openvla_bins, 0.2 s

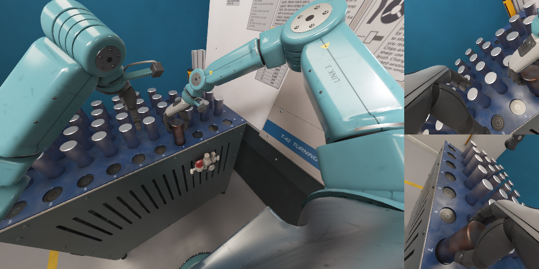R -103 -27 572, 0 73 69, -100 -2 2, 42, tips 15 18 124, 24 75 125, 6 75 126. L -199 -56 393, 0 72 69, 52 59 -62, 96, tips 15 12 123, 21 -106 124, 4 -106 125. Camera 1403, 0 -72 -69

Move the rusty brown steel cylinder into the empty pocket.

128 128 128 128 128 128 72 128 128 128 128 128 128 128 128 128 128 128 128 128 128 128 255 128 128 128 128 128 128 128 128 128
